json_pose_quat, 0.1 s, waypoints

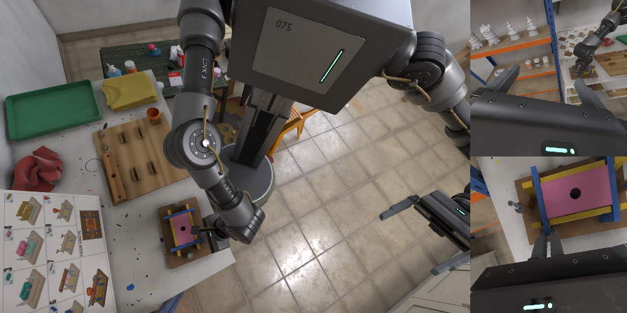R 567 -79 58, 26 -33 -91, -79 -61 0, 8. L 464 329 452, 65 -71 -28, -75 -53 -39, 110. Camera 625 -62 862, -45 -1 -89, -30 94 14
{"right": {"position": [0.567, -0.079, 0.058], "rotation": [0.096, 0.877, -0.430, 0.193], "gripper": 0.008}, "left": {"position": [0.464, 0.329, 0.452], "rotation": [0.123, 0.650, -0.468, 0.586], "gripper": 0.110}}

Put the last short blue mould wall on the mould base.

{"right": {"position": [0.567, -0.079, 0.054], "rotation": [0.096, 0.875, -0.430, 0.200], "gripper": 0.000}, "left": {"position": [0.464, 0.328, 0.453]}}
